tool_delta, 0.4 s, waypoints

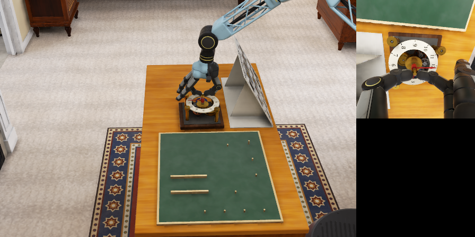R 97 1079 1583, -7 100 0, -100 -7 -4, 8, tips 0 -18 158, 30 106 171, 0 13 160, -30 101 173. Camera 1205, -1 61 79, 100 1 0

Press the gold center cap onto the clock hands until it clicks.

R500499505500500500492t500503499i500505496m500495498r500500500
